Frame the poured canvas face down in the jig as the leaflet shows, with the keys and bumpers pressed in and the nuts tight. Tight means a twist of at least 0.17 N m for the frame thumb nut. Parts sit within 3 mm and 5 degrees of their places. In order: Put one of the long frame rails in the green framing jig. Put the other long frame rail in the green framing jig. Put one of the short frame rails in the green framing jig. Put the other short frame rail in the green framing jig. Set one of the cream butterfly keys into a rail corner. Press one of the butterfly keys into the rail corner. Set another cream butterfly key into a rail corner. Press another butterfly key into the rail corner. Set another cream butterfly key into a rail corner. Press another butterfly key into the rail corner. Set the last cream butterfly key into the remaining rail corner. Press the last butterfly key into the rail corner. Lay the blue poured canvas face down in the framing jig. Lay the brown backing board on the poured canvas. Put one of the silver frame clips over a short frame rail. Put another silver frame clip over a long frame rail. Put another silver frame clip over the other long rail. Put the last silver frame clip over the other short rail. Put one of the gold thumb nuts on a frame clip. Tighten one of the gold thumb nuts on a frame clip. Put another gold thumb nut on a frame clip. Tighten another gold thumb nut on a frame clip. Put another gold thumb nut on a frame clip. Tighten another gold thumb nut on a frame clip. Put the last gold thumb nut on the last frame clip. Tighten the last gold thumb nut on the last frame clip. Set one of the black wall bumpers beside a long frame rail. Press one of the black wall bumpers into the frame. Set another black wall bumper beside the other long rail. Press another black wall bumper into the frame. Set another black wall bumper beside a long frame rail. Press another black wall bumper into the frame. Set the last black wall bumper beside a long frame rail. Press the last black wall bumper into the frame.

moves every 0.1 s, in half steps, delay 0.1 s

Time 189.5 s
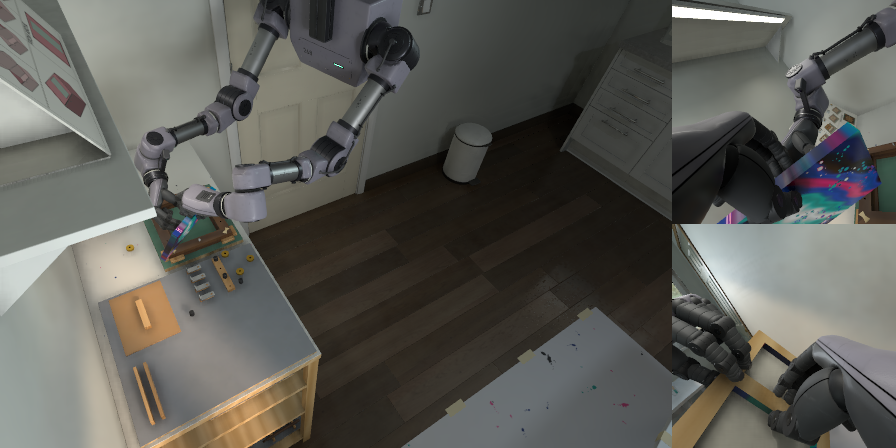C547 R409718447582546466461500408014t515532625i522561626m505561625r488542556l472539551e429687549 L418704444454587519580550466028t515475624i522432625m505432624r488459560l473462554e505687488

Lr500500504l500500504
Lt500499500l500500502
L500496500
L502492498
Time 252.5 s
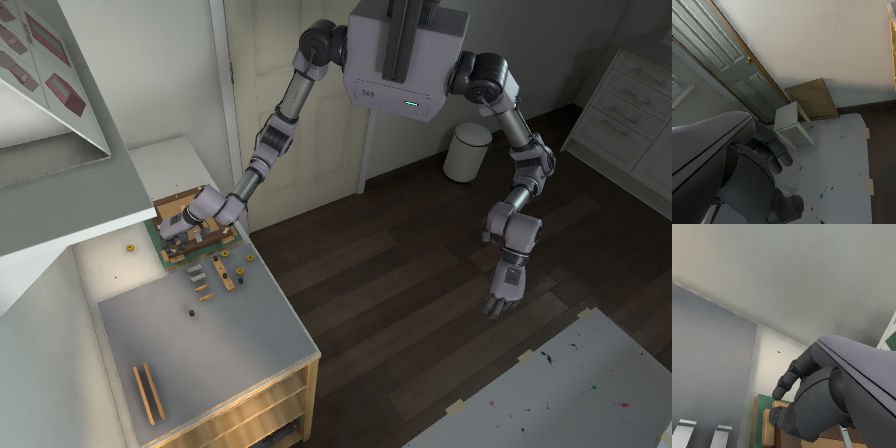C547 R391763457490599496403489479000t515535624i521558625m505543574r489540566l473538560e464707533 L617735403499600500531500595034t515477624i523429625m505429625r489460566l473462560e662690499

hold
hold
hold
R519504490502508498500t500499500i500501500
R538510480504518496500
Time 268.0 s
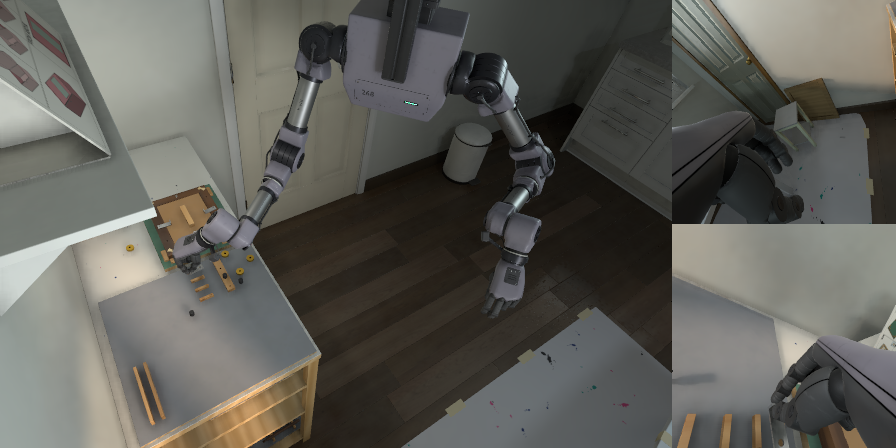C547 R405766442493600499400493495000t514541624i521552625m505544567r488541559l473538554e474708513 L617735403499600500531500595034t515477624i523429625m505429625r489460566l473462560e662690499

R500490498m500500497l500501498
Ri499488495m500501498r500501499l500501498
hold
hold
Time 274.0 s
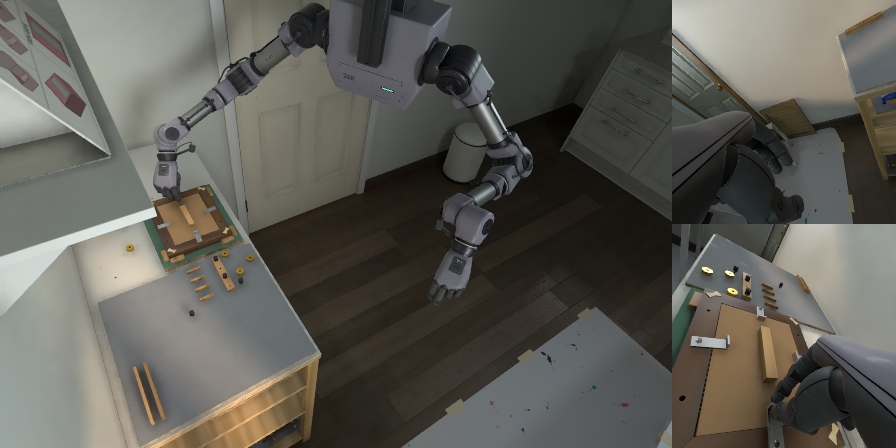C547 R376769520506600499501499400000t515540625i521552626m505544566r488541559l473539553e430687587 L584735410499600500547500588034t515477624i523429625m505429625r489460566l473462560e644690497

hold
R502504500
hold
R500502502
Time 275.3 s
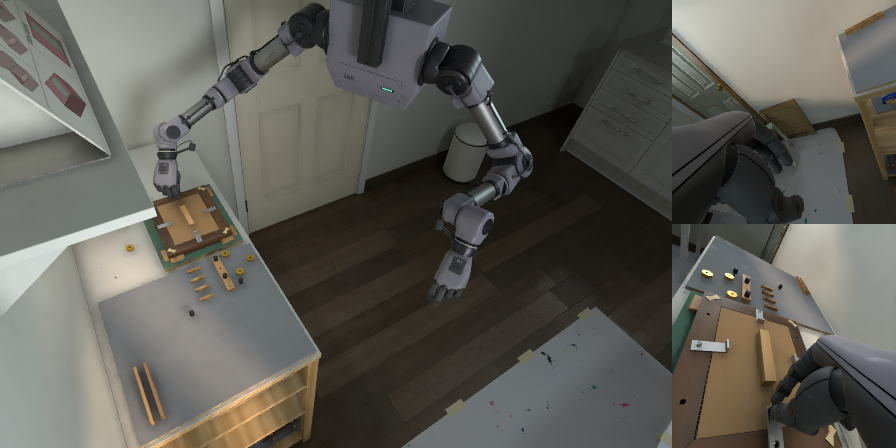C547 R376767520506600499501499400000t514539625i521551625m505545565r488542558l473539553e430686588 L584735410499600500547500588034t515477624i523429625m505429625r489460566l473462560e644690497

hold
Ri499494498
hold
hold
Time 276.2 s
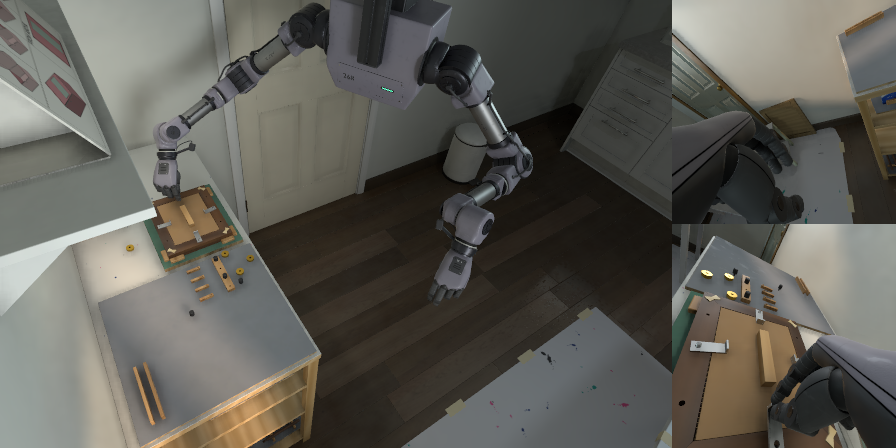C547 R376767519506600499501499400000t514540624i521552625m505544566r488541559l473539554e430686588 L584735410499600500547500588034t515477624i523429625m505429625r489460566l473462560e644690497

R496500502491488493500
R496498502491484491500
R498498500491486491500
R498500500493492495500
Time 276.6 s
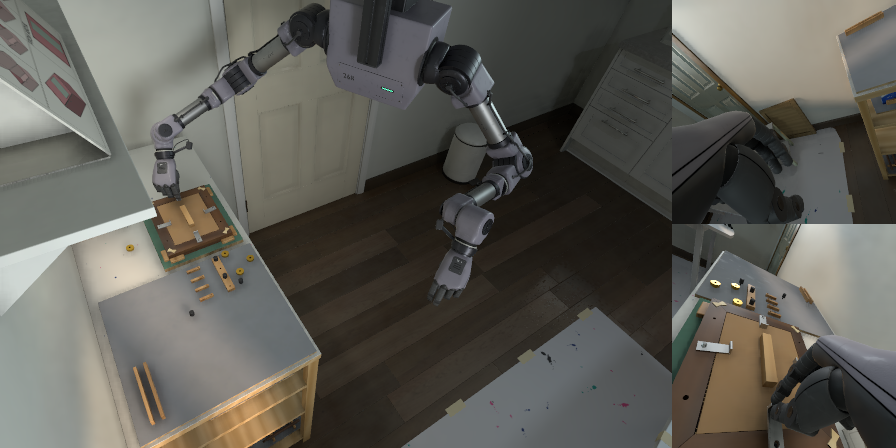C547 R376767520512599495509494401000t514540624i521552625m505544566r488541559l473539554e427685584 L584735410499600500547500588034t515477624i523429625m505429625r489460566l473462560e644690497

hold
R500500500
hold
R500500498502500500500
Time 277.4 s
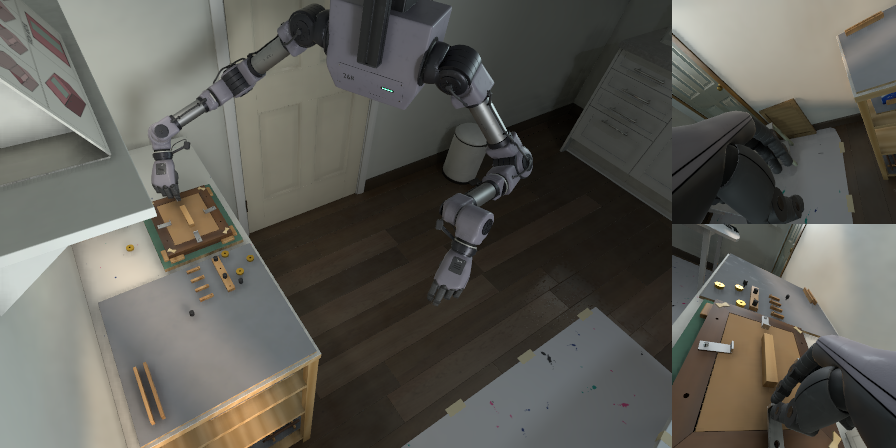C547 R376768519511599498509497400000t514540624i521552625m505544566r488541559l473539554e428686583 L584735410499600500547500588034t515477624i523429625m505429625r489460566l473462560e644690497

R498502498
R500502496
R502502498
R502500502
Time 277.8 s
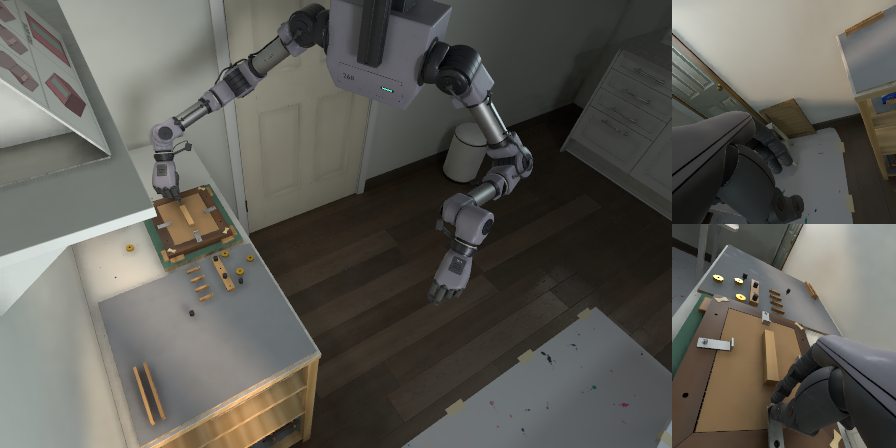C547 R376768519510600500509499400000t514540624i521552625m505544566r488541559l473539554e428687583 L584735410499600500547500588034t515477624i523429625m505429625r489460566l473462560e644690497

R500500504
R498500504
hold
R496500500
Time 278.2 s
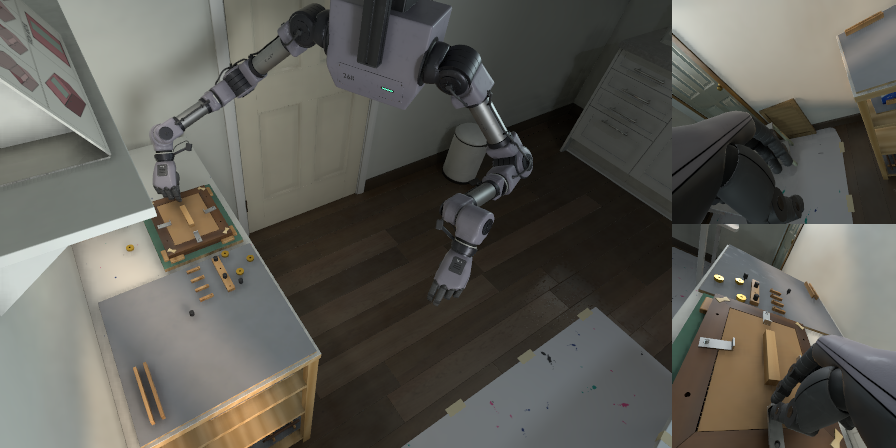C547 R376768520510600500509499400000t514540624i521552625m505544566r488541559l473539554e428687583 L584735410499600500547500588034t515477624i523429625m505429625r489460566l473462560e644690497

hold
R498500496
R500502498
R502502498
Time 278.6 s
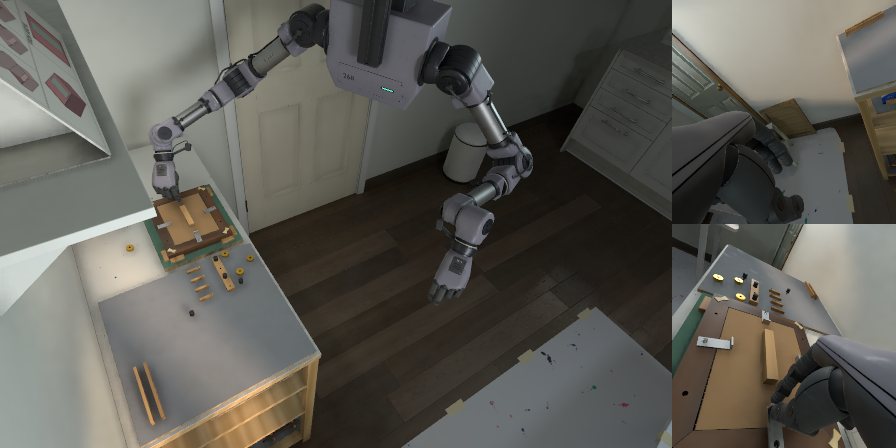C547 R375768519510600500509499400000t514540624i521552625m505544566r488541559l473539554e428687582 L584735410499600500547500588034t515477624i523429625m505429625r489460566l473462560e644690497

R502504500
R502504502
hold
hold
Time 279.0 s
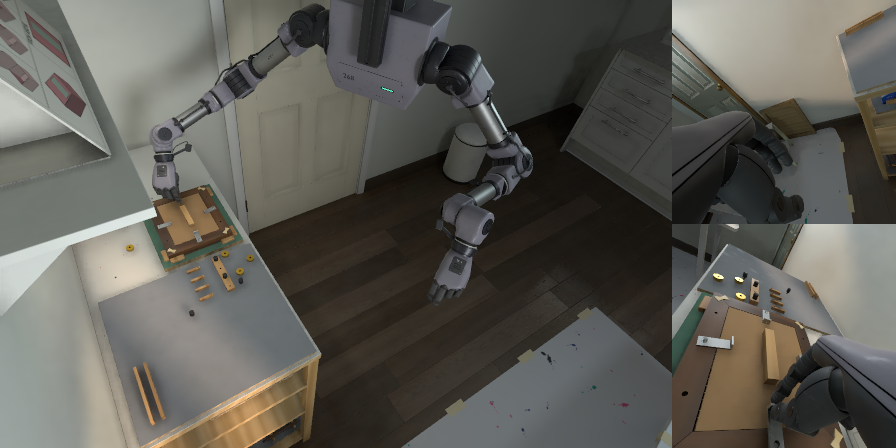C547 R376769519510600500509499400000t514540624i521552625m505544566r488541559l473539554e428687582 L584735410499600500547500588034t515477624i523429625m505429625r489460566l473462560e644690497

hold
R500504504496500498500
R499506506491500495500
R498504502492500497500
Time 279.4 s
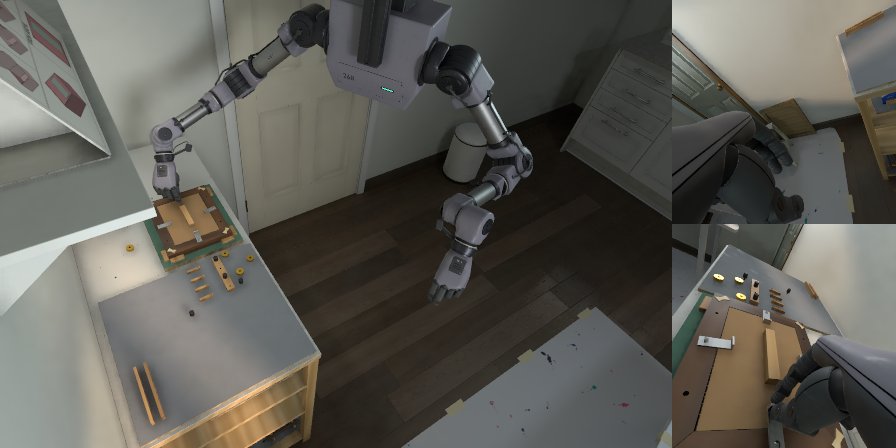C547 R376770520510599499509498400000t514540624i521552625m505544566r488541559l473539554e428687582 L584735410499600500547500588034t515477624i523429625m505429625r489460566l473462560e644690497

R498502500t501504499i500495498
R500502500t500501500i500498500
Rt500499500i500501500
hold
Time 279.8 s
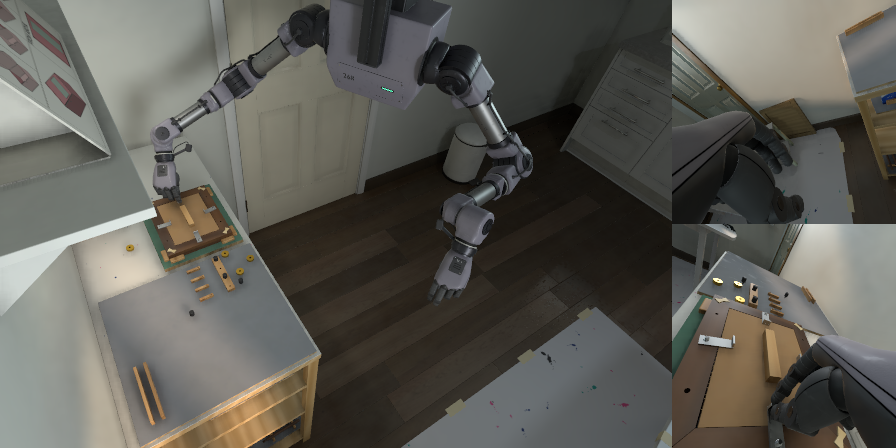C547 R376770520512599495509494401000t514539624i521552626m505544566r488541559l473539554e428687581 L584735410499600500547500588034t515477624i523429625m505429625r489460566l473462560e644690497

Rt500499500
Ri500501500
Rt500497500i500503500
Rt501495500i501504500
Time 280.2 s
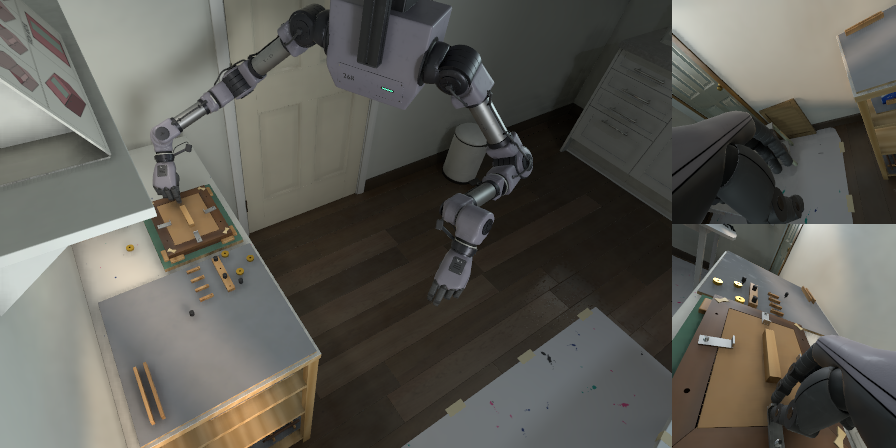C547 R376770520512599495509494401000t514538625i521554626m505544566r488541559l473539554e428687581 L584735410499600500547500588034t515477624i523429625m505429625r489460566l473462560e644690497

Rt501497500m500500502r500500501l500500501
Rm500500504r500499504l500499503
R500498500i500501500m500500504
R500480500
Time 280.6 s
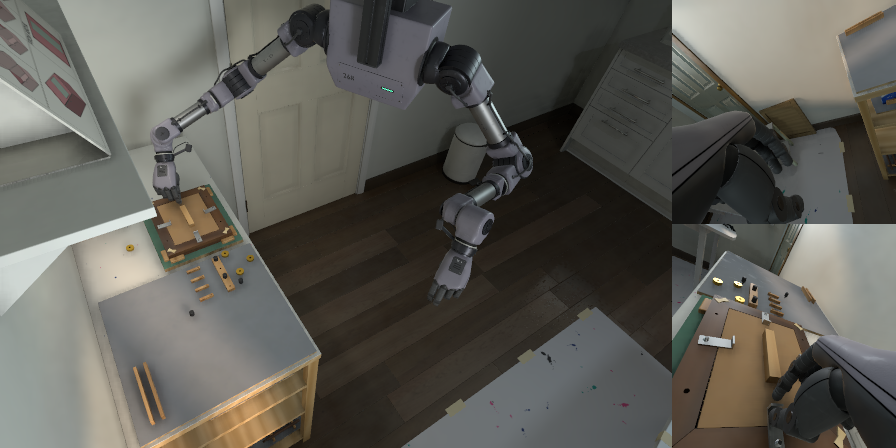C547 R376770520512599495509494401001t515534625i521557626m505544567r488541560l473539555e428687581 L584735410499600500547500588034t515477624i523429625m505429625r489460566l473462560e644690497

R500464500m500500502r500500502l500500501
R498472502m500500503r500500502l500500502
Rr500500502
Rm500500502r500500502l500499502
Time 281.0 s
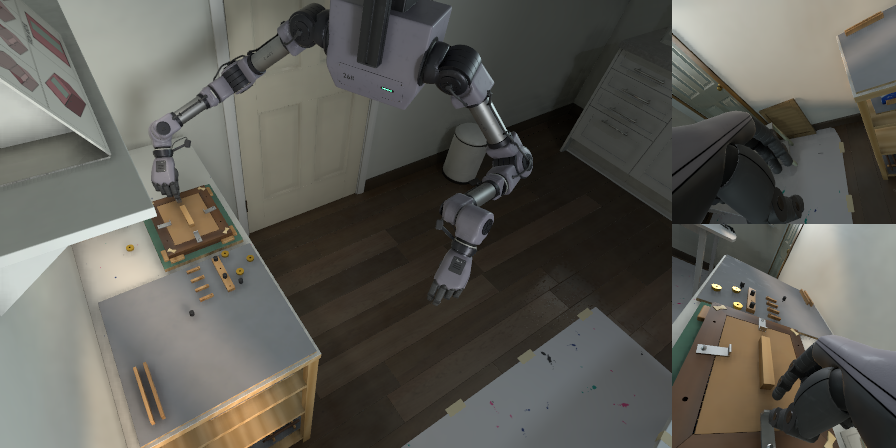C547 R376765520511599495509494401001t515534625i521558626m505543572r489540564l473538558e427684585 L583735410499600500547500588034t515477624i523429625m505429625r489460566l473462560e644690497

hold
hold
Rt500496501i501507502m500500505
Rt500482502i502523503m500505522
Rt500466501i503537501m500527543
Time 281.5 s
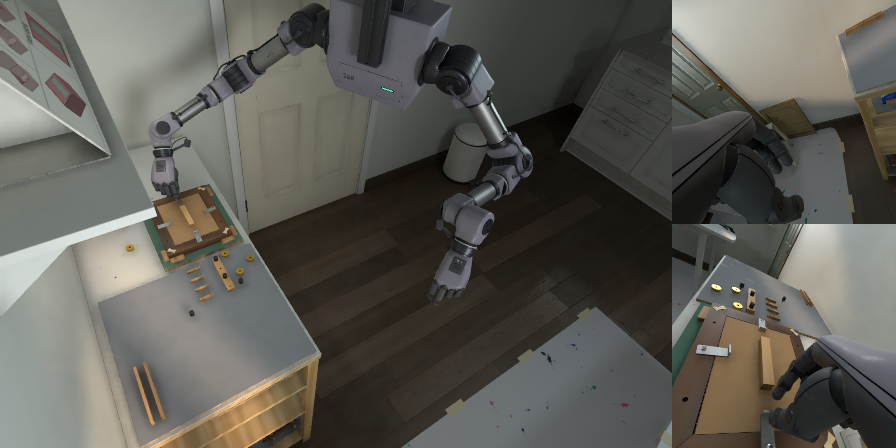C547 R376765520512599495509494401003t515533625i522560626m505543575r489540566l473537560e427684585 L584735410499600500547500588034t515477624i523429625m505429625r489460566l473462560e644690497

Rt500461498i504537497m500551543
Rt500472496i502524495m500554525
Ri501510497m500536506
Rm500516500
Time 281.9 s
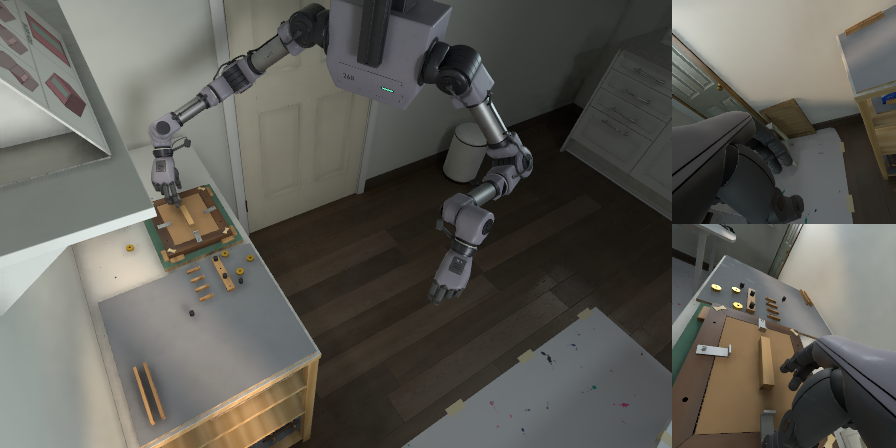C547 R376765520512599495509494401089t515492624i525601626m505591626r489540566l473537560e427684585 L584735410499600500547500588034t515477624i523429625m505429625r489460566l473462560e644690497

hold
hold
R509490489500494500500t500505501i500499500m500499499
R522482478500486502500t500509501i500496500m500495499
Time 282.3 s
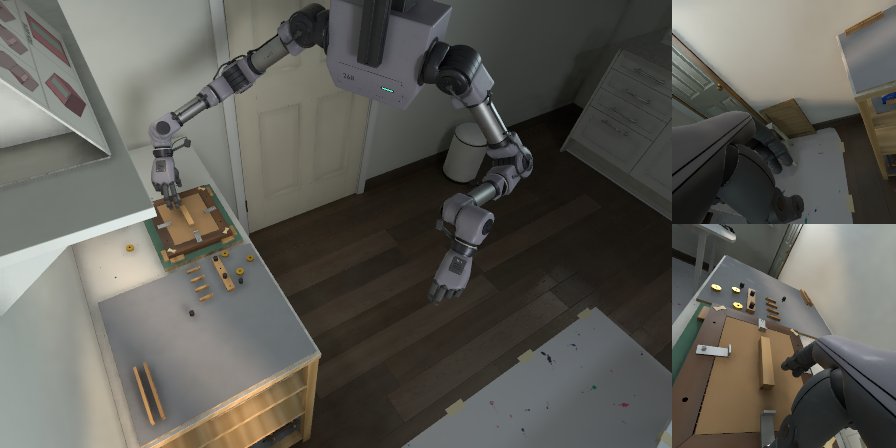C547 R376765520512599495509494401096t515489623i526604625m505606626r489540566l473537560e427684585 L584735410499600500547500588034t515477624i523429625m505429625r489460566l473462560e644690497

R538480460500476504500t500511501i499493500m500492500
R555482442500468504500t500511500i499493499m500490500
R563488429500462504500t500511500m500490500
R567496425500458504500t500511500i500495499m500490500
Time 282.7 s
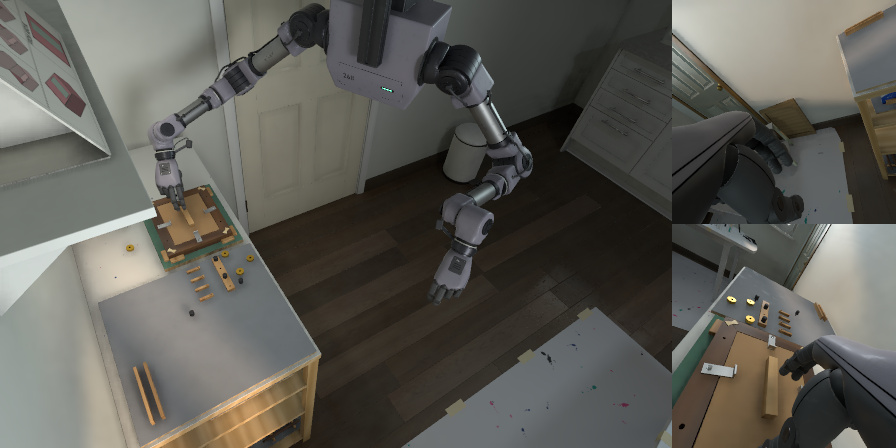C547 R383761512510599497525495403080t515501624i525594626m505598625r489540566l473537560e428687584 L584735410499600500547500588034t515477624i523429625m505429625r489460566l473462560e644690497

R569500423498458504500t500511500i499493499m500490500
R570500421498458504500t500511500i499490500m500489500
R571500423498458504500t500510500i499490500m500489500
R569500423498458502500t500502500i499490500m500489500
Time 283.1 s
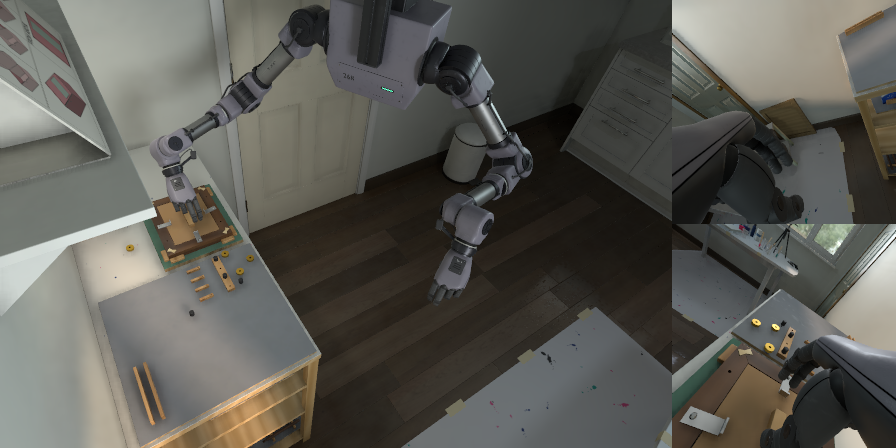C547 R398761495507600499554495416055t515515624i524585625m505584625r489540566l473537560e435696570 L584735410499600500547500588034t515477624i523429625m505429625r489460566l473462560e644690497

R567504425498458502500t500502500i500495500m500495500
R567508425498460504500t500502500i500495500m500496500
R563520429498462504500i500496500m500497500
R556530440498468502500t500501500i500499500m500499500
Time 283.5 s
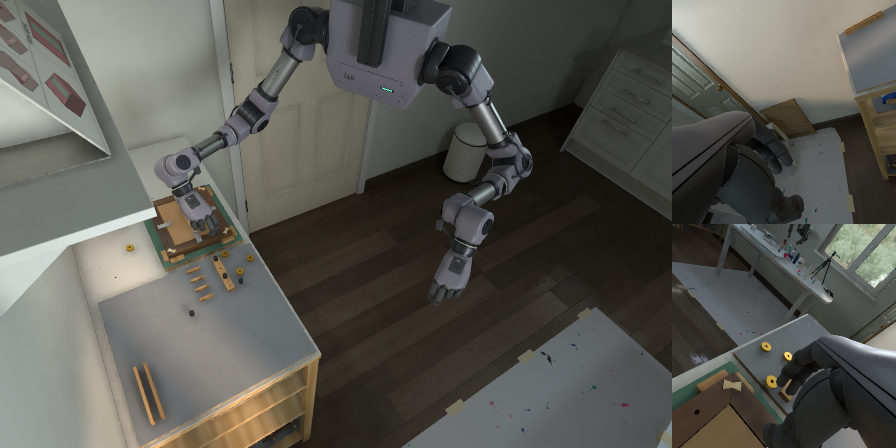C547 R411761481505600499575496434042t515519624i523576625m505575625r489540566l473537560e444701550 L583735410499600500547500588034t515477624i523429625m505429625r489460566l473462560e644690497

R540532456498476502500t501506499i500497500m500497500r500500498l500501499
R525528473498484502500t500499500i500501500m500501500r500499500l500501500
R513516487t500503500i500498500m500498500r500499500
Rt500499500i500499500m500500501r500500501l500500501
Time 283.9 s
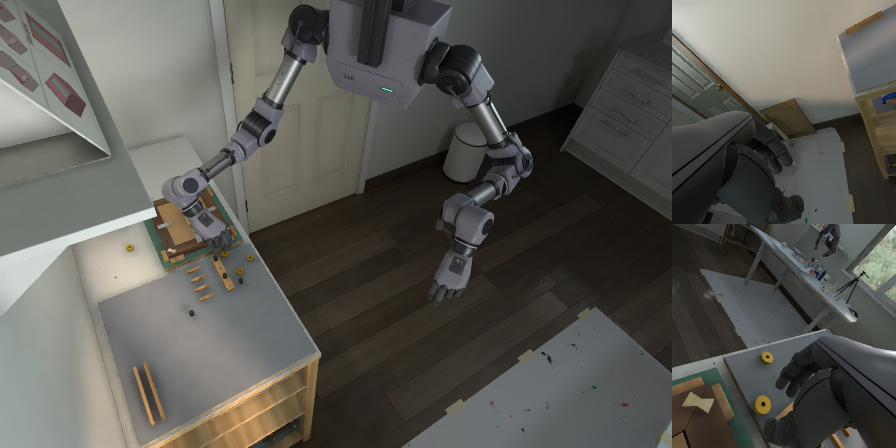C547 R422768469503600498588496453034t515523624i523572625m505572625r489540565l473538559e450700535 L584735410499600500547500588034t515477624i523429625m505429625r489460566l473462560e644690497

R498500500i500499500m500499500
hold
R500502500
R504508502
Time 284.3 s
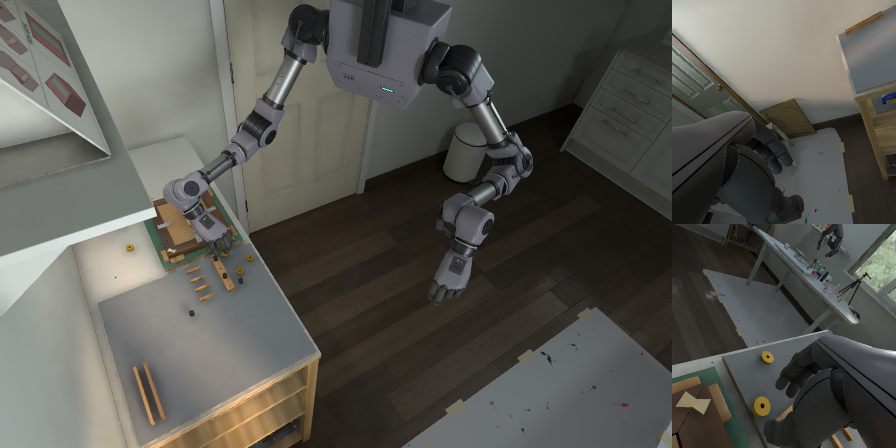C547 R423769468503600498588496453034t515522624i523572625m505571625r489540566l473538560e450700534 L584735410499600500547500588034t515477624i523429625m505429625r489460566l473462560e644690497

R508516503
R510526503
R510532503
R508532503
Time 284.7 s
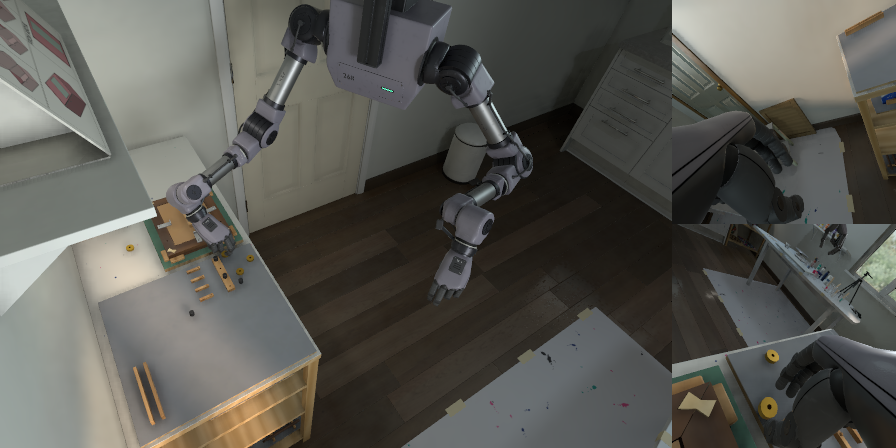C547 R424773469503600498588496453034t515522624i523572625m505571625r489540566l473538560e451700534 L584735410499600500547500588034t515477624i523429625m505429625r489460566l473462560e644690497

R506530501
R502520500
R500512500500500500500
hold
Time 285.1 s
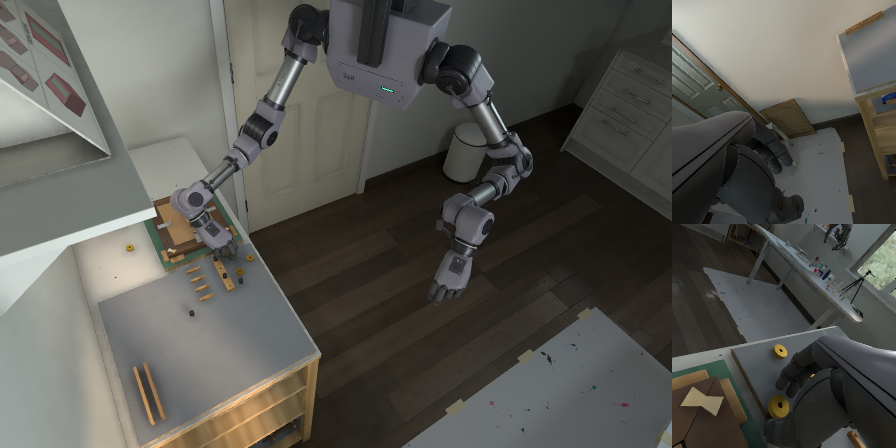C547 R425779469503600498588496453034t515522624i523572625m505571625r489540566l473538560e452700531 L584735410499600500547500588034t515477624i523429625m505429625r489460566l473462560e644690497

hold
Ri500499500m500499500
Rt500504500i500496500m500496500
Rm500496500
Ri500496500m500495500
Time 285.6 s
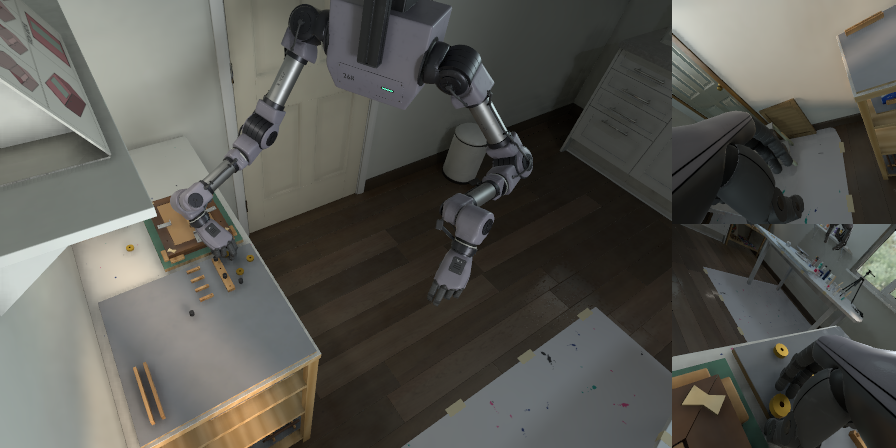C547 R425779469503600498588496453030t515524624i522569625m505569625r489540566l473538560e452699531 L584735410499600500547500588034t515477624i523429625m505429625r489460566l473462560e644690497

Rt500503500i500496500m500495500
Ri500496500m500495500
Rt500503500i500496500m500495500
Rt500503500i500496500m500495500
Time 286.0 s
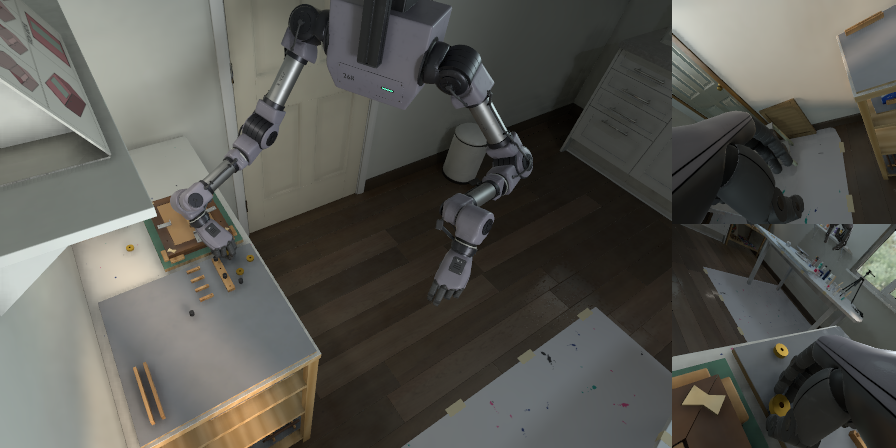C547 R425779469503600498588496453021t515527624i522564625m505563625r489540566l473538560e452699531 L584735410499600500547500588034t515477624i523429625m505429625r489460566l473462560e644690497

Rt500499500i500495500m500501500
Ri500497500m500501500
Rt500505499i500499499m500497499l500500499
R498496500t501511498i500498499m500494498r500500497l500500497
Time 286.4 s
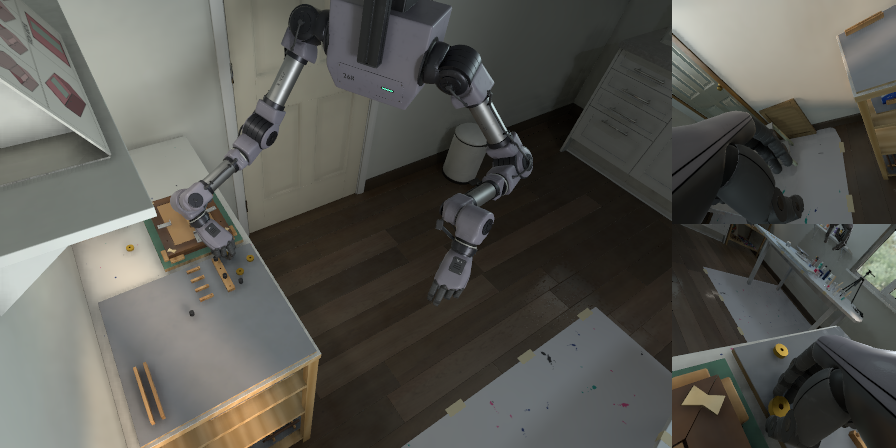C547 R425779469503600498588496453021t515526624i522561626m505563626r489540566l473538560e452699531 L584735410499600500547500588034t515477624i523429625m505429625r489460566l473462560e644690497

R498490500t500507499i500500499m500497499
R500474500i500498500m500497499r500500497l500500498
R500460500t500507498i500497499m500496498r500500497l500500498
R500448500i500496499m500495498l500500498
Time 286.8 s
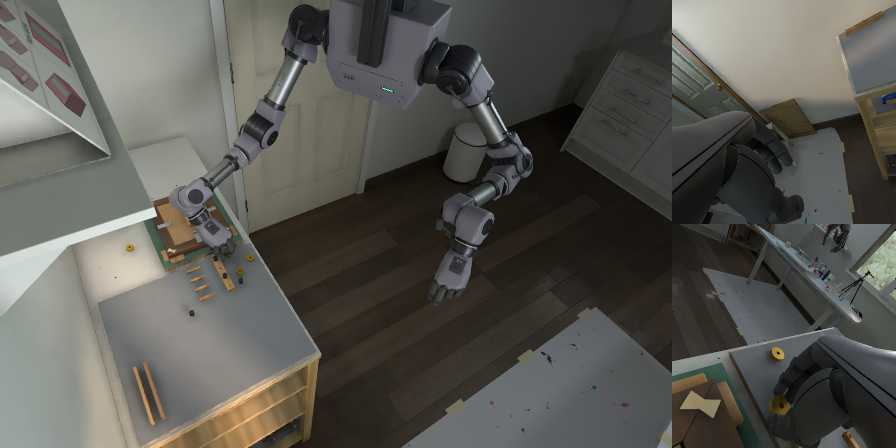C547 R425775469503600498588496453019t515528624i522562625m505562625r489540563l473538557e452700533 L584735410499600500547500588034t515477624i523429625m505429625r489460566l473462560e644690497

R498440498t501508498r500500497l500500498
R500450500t501509498i500496499m500495498r500501497l500500498
R502466502t501510498m500494498l500501498
R502484502t501511498i500495499r500501498l500501498
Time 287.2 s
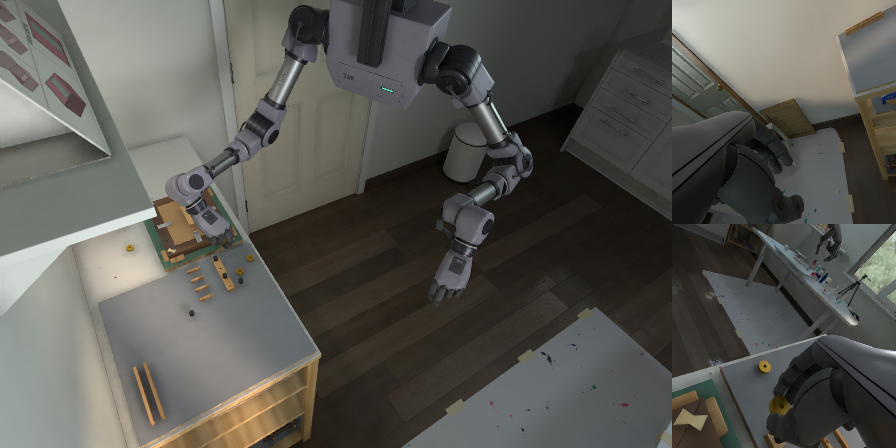C547 R425764469503600498588497453018t515529624i522562625m505561625r488541559l473538554e452702538 L584735410499600500547500588034t515477624i523429625m505429625r489460566l473462560e644690497

Rt501507498i500497499m500496498r500501498l500501498
hold
Rt501507498r500501499l500501499
R498500502
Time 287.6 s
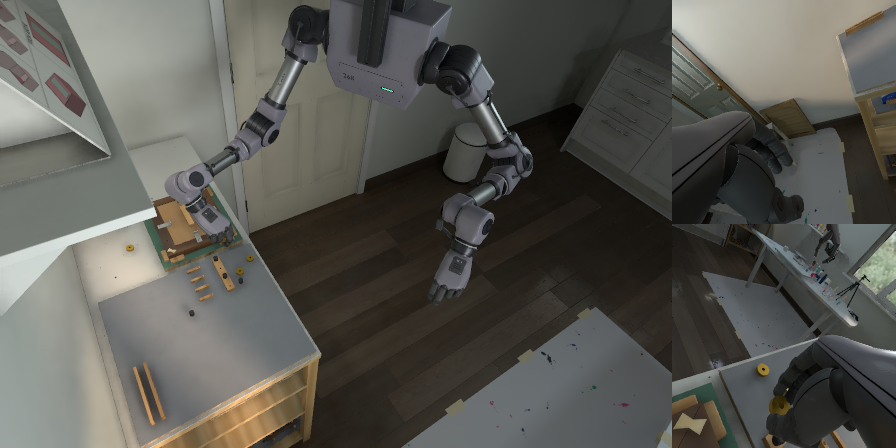C547 R425763469503600498588496453018t515528624i522562625m505561625r488542556l472539552e452703538 L584735410499600500547500588034t515477624i523429625m505429625r489460566l473462560e644690497

R493496515500496500500
R487492531500492500500
R480492556500488500500
R472494579502484500500
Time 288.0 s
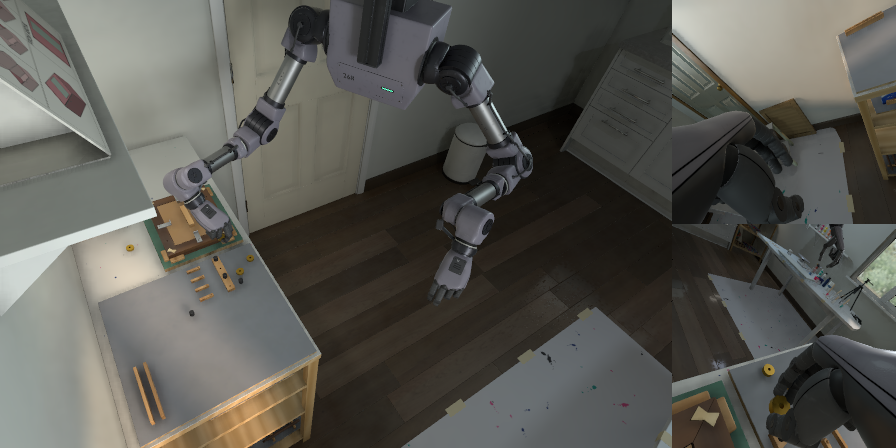C547 R423761474503600498590496457018t515528624i522562625m505561625r488542556l472540551e451703541 L584735410499600500547500588034t515477624i523429625m505429625r489460566l473462560e644690497

R465498588502480500500
R461502592500478500500
R461504594500480498500m500496499
R463506594502480498500
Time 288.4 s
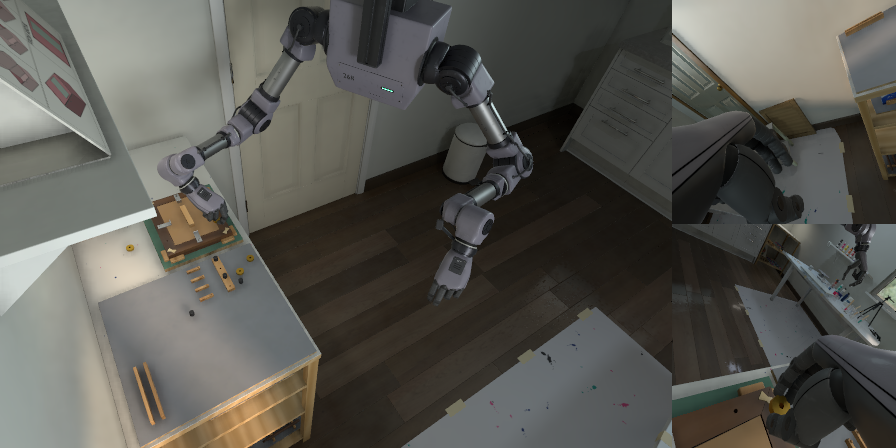C547 R417761491503600499595497469018t515528624i522562625m505561625r488542556l472540551e444702554 L584735410499600500547500588034t515477624i523429625m505429625r489460566l473462560e644690497

R465514588502480500500
R470524577500482500500
R480528558500488500500
R488524537502492500500
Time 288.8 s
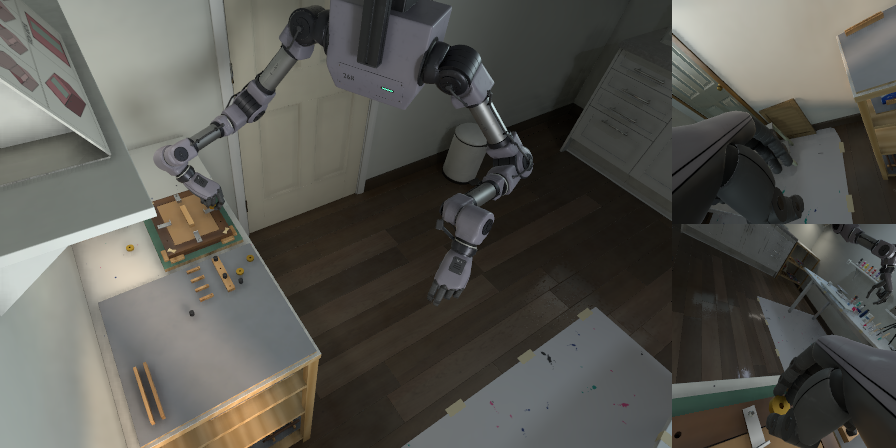C547 R409765511504600500599496484018t515528624i522562625m505561625r488542556l472540551e438699565 L584735410499600500547500588034t515477624i523429625m505429625r489460566l473462560e644690497

R494514517
hold
hold
hold
R502502500500500502500
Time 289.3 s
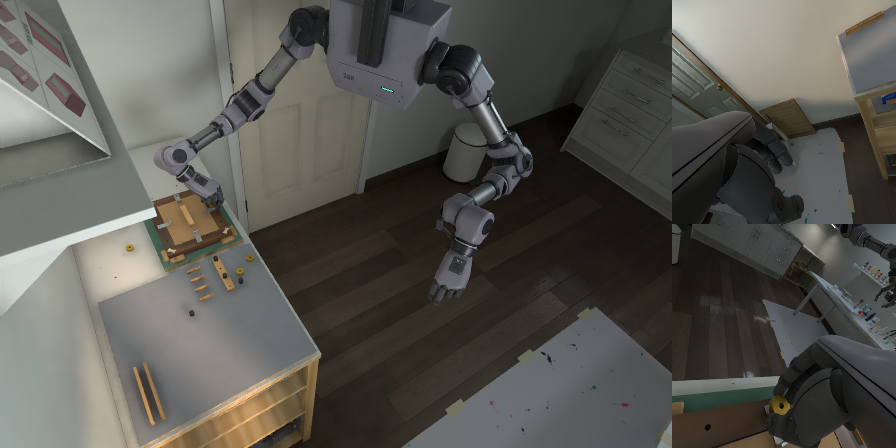C547 R407768515504600501599496486018t515528624i522562625m505561625r488542556l472540551e438698565 L584735410499600500547500588034t515477624i523429625m505429625r489460566l473462560e644690497

R502504500498500504500
R502506500
R500504500
R500504498
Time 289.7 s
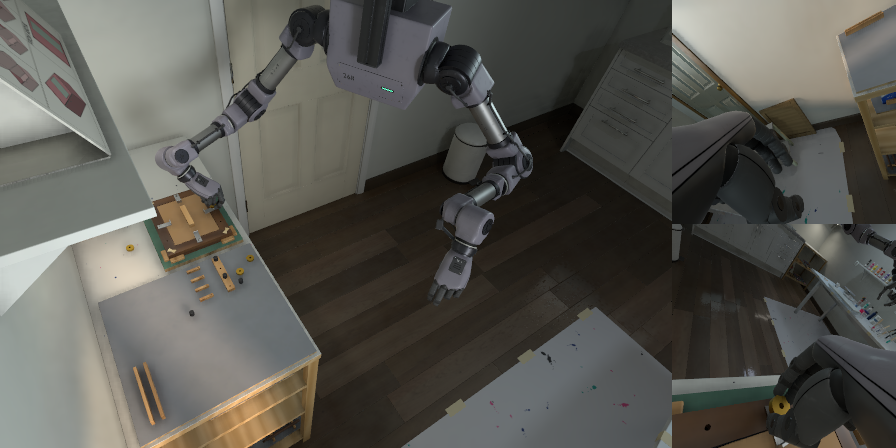C547 R408768515502600500599498486018t515528624i522562625m505561625r488542556l472540551e439699566 L584735410499600500547500588034t515477624i523429625m505429625r489460566l473462560e644690497

hold
R500502500
R500502500
hold
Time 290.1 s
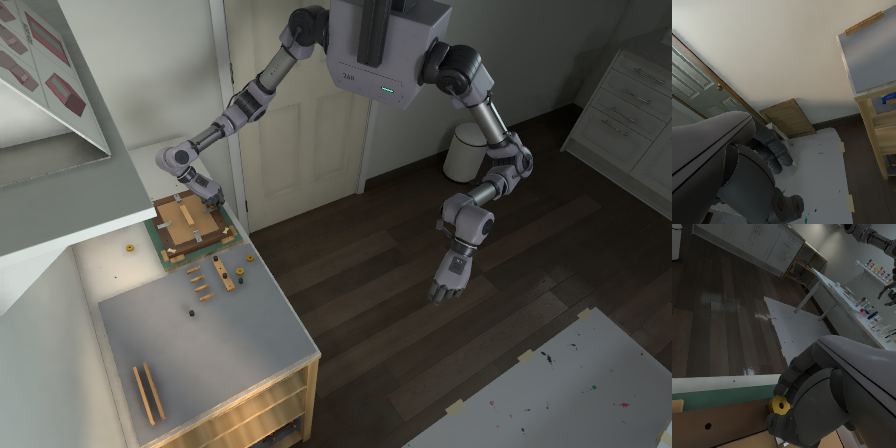C547 R408769515502600500599498486018t516528624i522562625m505561625r488542556l472540551e439699566 L584735410499600500547500588034t515477624i523429625m505429625r489460566l473462560e644690497

hold
hold
R500502500500546498500
R498502500500590496500
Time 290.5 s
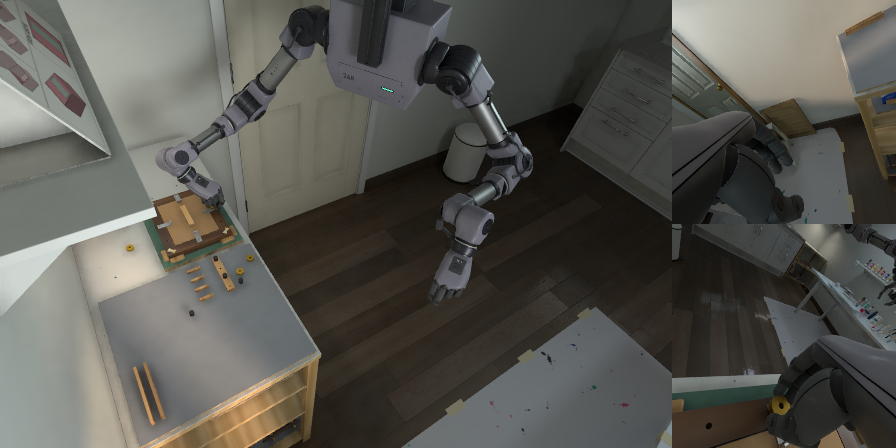C547 R408769514502600500598498482018t516528624i522562625m505561625r488542556l472540551e439699566 L584735410499600500547500588034t515477624i523429625m505429625r489460566l473462560e644690497

R498500504498608498500
R500500502498610500500t500509498m500494498
R502502502498610500500t500509498i500496499
R502502502498612500500t501510498i500495499m500493497l500500499
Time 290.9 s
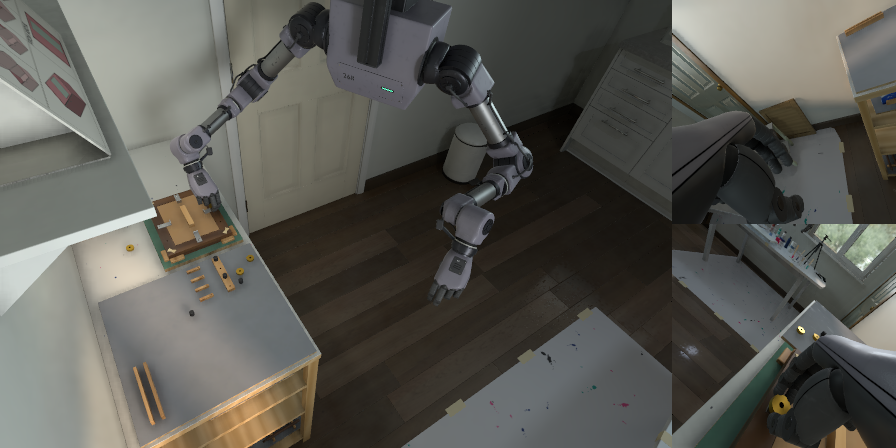C547 R408769515502600499557498418017t515529624i522562625m505562626r488542556l472540551e438693588 L584735410499600500547500588034t515477624i523429625m505429625r489460566l473462560e644690497

R502502502498606500500
R502502502498600502500
R502500502498598502500
R502500500498596502500
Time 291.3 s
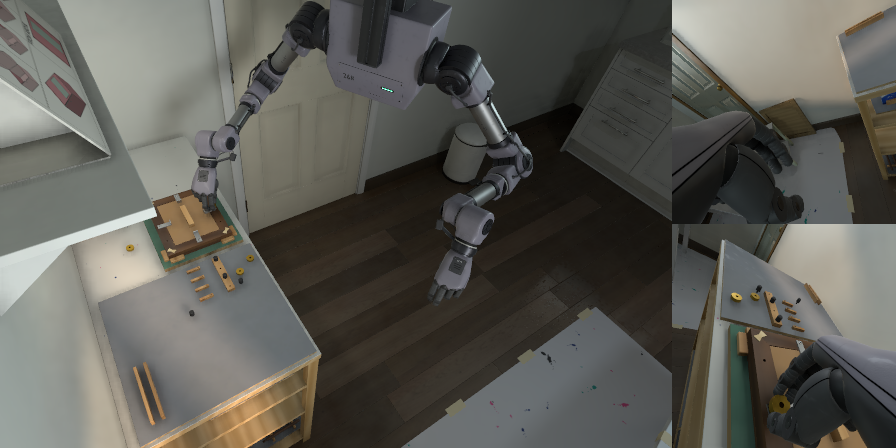C547 R408769515500600498483498401017t515530624i522562625m505562625r488542556l472540551e449693603 L584735410499600500547500588034t515477624i523429625m505429625r489460566l473462560e644690497

R502502500498594502500
R502502500500602502500
R500502500500608502500
R500502500502612504500
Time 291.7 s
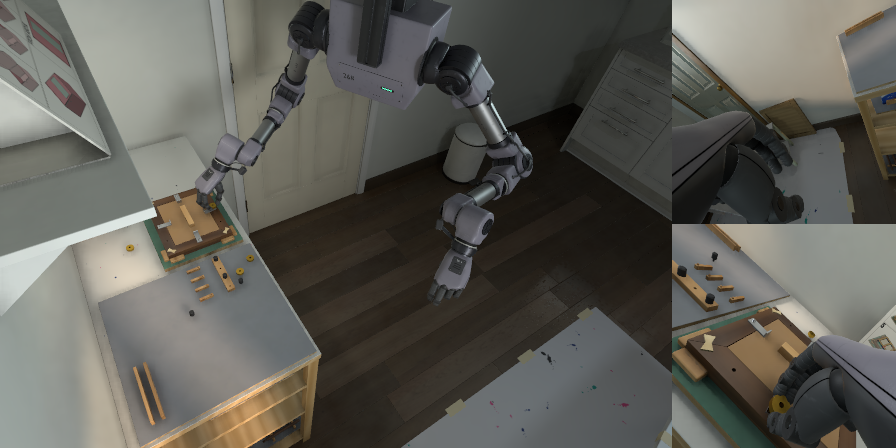C547 R408769515499600497422497438017t515530624i522562625m505562625r488542556l472540551e470703599 L584735410499600500547500588034t515477624i523429625m505429625r489460566l473462560e644690497

R500500500502614502500
R500502500502612502500
R500502500502610502500
R500502498502612502500
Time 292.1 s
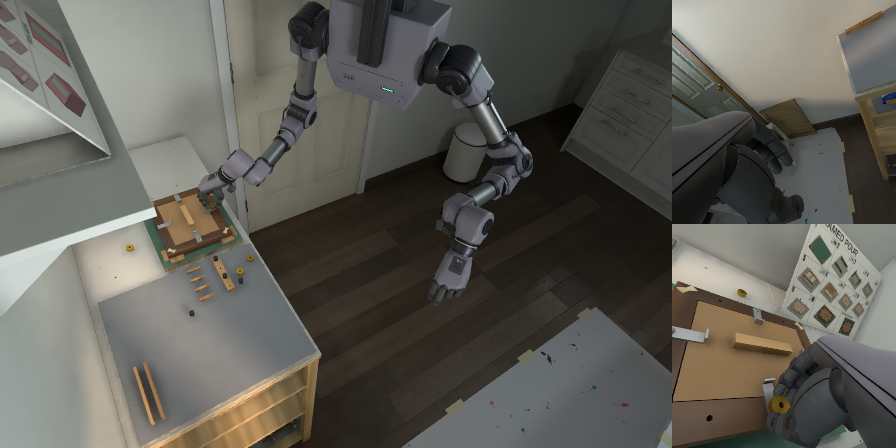C547 R407769514497600499401497515017t515530624i522562625m505562625r488542556l472540551e482712580 L584735410499600500547501588034t515477624i523429625m505429625r489460566l473462560e644690497

R500500498504578500500t501506498i500497499m500496498
R502498500504492500500t500501500i500499500m500499500
R502498502502422500500t501500500i500501500m500501500
R504498504500394500500t500499500i500501500
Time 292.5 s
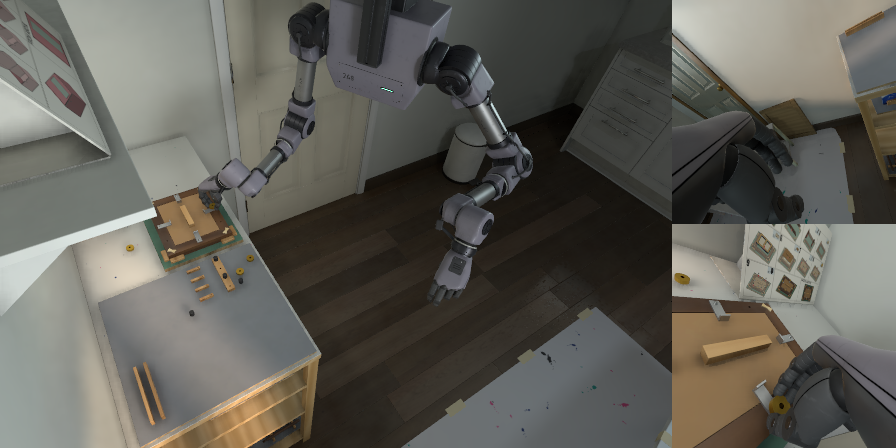C547 R407769514497600501408497539019t516529624i522562625m505562626r488542556l472540551e481713567 L583735410499600500547500588034t515477624i523429625m505429625r489460566l473462560e644690497

R502496502500390500500i500501500m500501500
R502496502500390500500t499499500m500501500
R502496500498390500500t500496500i500503499m500504500
R502496502498388500500m500505500
